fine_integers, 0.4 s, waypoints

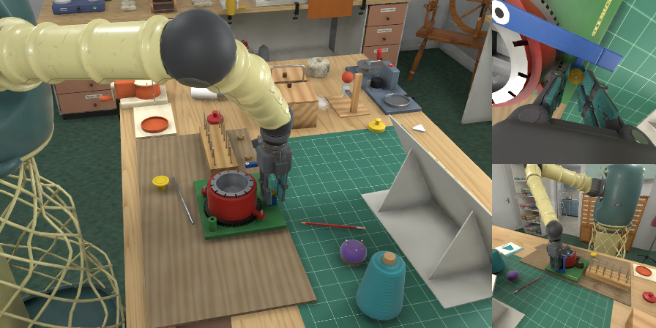R 686 -339 72, 0 0 -100, 100 -5 0, 25. Base. Camera 218 -1276 919, 31 75 -58, 92 -38 0
68641,-33900,7197,22787,21586,-10,2474,0,0,0

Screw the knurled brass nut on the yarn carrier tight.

68128,-33812,7239,25566,18249,-104,1873,1,4,-3
